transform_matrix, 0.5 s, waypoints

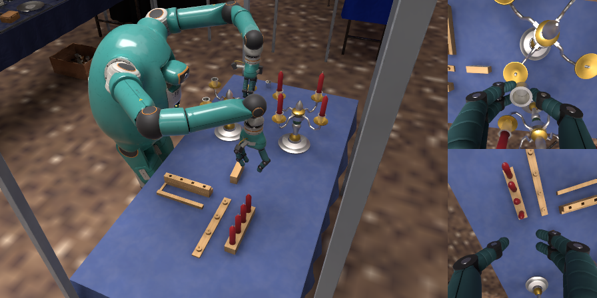R 498 -412 1011, 0 0 -100, -87 49 0, 43, tips 0 -31 145, 12 30 147, -12 30 146. L 455 -12 1027, -2 -2 -100, 21 98 -2, 19, tips 0 19 145, 12 -18 147, -12 -17 146. Base. Camera 550 -1329 1883, -12 74 -66, 99 14 -2
right matrix: -0.493 -0.870 0.003 0.498 -0.870 0.493 -0.001 -0.412 -0.001 -0.003 -1.000 1.011; gripper: 0.043; thumb: 0.000 -0.031 0.145; index: 0.012 0.030 0.147; middle: -0.012 0.030 0.146
left matrix: -0.978 0.207 -0.024 0.455 0.208 0.978 -0.019 -0.012 0.019 -0.024 -1.000 1.027; gripper: 0.019; thumb: 0.000 0.019 0.145; index: 0.012 -0.018 0.147; middle: -0.012 -0.017 0.146
base: 0.000 0.000 0.000

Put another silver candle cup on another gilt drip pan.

right matrix: -0.493 -0.870 0.003 0.498 -0.870 0.493 0.000 -0.412 -0.002 -0.003 -1.000 1.011; gripper: 0.044; thumb: 0.000 -0.030 0.145; index: 0.012 0.031 0.147
left matrix: -0.989 0.147 -0.021 0.454 0.147 0.989 -0.033 -0.030 0.016 -0.036 -0.999 1.017; gripper: 0.004; thumb: 0.000 -0.006 0.133; index: 0.012 0.003 0.138; middle: -0.012 0.001 0.139
